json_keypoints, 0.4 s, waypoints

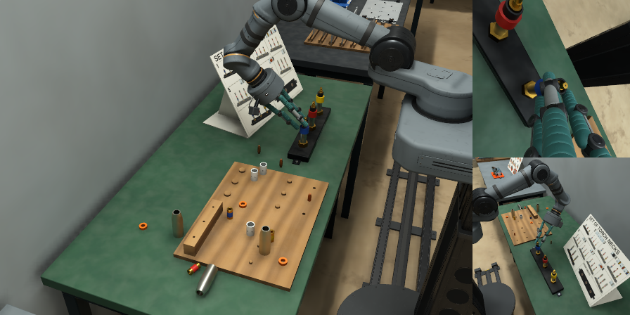R 443 -121 112, -63 -25 -73, -68 -26 68, 26. Base. Camera 165 1161 892, 29 -76 -58, -93 -36 0
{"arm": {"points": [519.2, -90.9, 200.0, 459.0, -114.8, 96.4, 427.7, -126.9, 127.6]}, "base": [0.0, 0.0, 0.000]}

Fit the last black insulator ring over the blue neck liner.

{"arm": {"points": [519.5, -90.9, 191.2, 464.5, -112.8, 82.4, 422.7, -129.0, 123.9]}}
